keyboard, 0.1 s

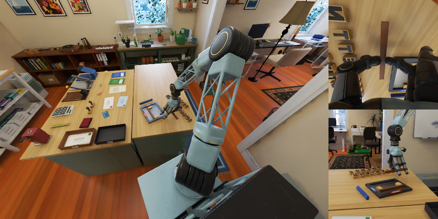R 77 784 688, -7 100 -4, -87 -8 -49, 9, tips 0 -18 158, 30 106 171, 0 14 160, -30 105 172. Camera 845, 0 74 68, 100 0 0

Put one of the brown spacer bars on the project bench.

> d12 f5 s4 x9
